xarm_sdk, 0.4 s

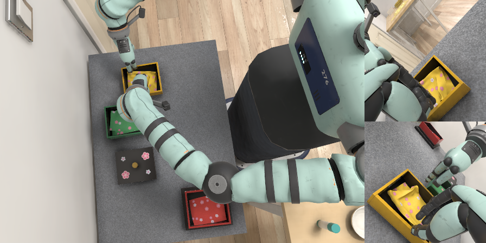R 526 -242 62, -1 0 -100, 7 100 0, 9, tips 13 29 105, 17 50 106, 3 50 106. L 506 -141 62, 0 0 -100, 7 100 0, 0, tips 19 -37 68, 15 -39 104, 5 -37 63. Base. Camera 440 169 918, -3 -21 -98, -97 23 -2
right.set_servo_cartesian([526.1, -241.9, 61.8, 179.8, -0.4, 176.1])
right.set_gripper_position(91)
right.move_thumb(12.8, 28.6, 104.8)
right.move_index(17.5, 49.7, 105.8)
right.move_middle(3.5, 50.0, 105.6)
left.set_servo_cartesian([506.2, -140.6, 61.7, 179.9, 0.2, 176.0])
left.set_gripper_position(0)
left.move_thumb(18.8, -36.9, 67.6)
left.move_index(14.9, -39.3, 104.3)
left.move_middle(4.9, -36.5, 62.5)
base.move(0.0, 0.0, 0.0)

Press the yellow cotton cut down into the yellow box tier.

right.set_servo_cartesian([544.1, -231.2, 59.8, 179.9, -0.2, 176.0])
right.set_gripper_position(40)
right.move_thumb(12.7, 30.6, 104.3)
right.move_index(17.5, 46.6, 105.2)
right.move_middle(3.5, 48.6, 105.1)
left.set_servo_cartesian([490.3, -146.1, 60.9, 179.8, 0.0, 175.9])
left.move_thumb(18.7, -37.3, 67.7)
left.move_index(14.5, -41.0, 105.1)
left.move_middle(4.9, -36.1, 63.2)
base.move(0.1, 0.1, 0.0)
